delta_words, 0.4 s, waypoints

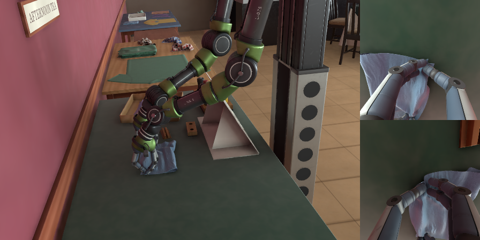R -198 727 1306, 2 100 1, 99 -2 11, 1, tips 0 4 142, 12 25 146, -12 20 145. L -179 728 1114, 2 100 0, -99 2 -12, 0, tips 0 14 143, 12 4 144, -12 -7 144. Base. Camera 743, -3 42 90, 100 7 0

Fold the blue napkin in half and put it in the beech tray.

R left 1 down 3 away 1 tipaway 0 close 1t500511493i500485496m500488496 L down 2 tipaway 0 open 1t500485495i500510495m500510496
